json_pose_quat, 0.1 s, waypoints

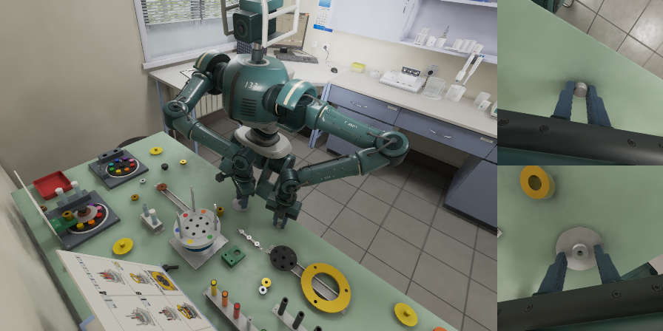R 273 182 22, -1 0 -100, -42 -91 0, 42. L 255 350 20, 1 0 -100, -26 97 0, 20. Base. Camera 778 597 739, -61 -48 -63, -66 75 7
{"right": {"position": [0.273, 0.182, 0.022], "rotation": [0.001, -0.976, 0.217, 0.003], "gripper": 0.042}, "left": {"position": [0.255, 0.350, 0.020], "rotation": [0.003, -0.131, 0.991, 0.000], "gripper": 0.020}, "base": [0.000, 0.000, 0.000]}

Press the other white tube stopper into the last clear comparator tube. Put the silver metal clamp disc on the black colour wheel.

{"right": {"position": [0.272, 0.182, 0.017], "rotation": [0.002, -0.976, 0.217, 0.003], "gripper": 0.017}, "left": {"position": [0.255, 0.350, 0.021], "rotation": [0.009, -0.126, 0.992, -0.002], "gripper": 0.000}}
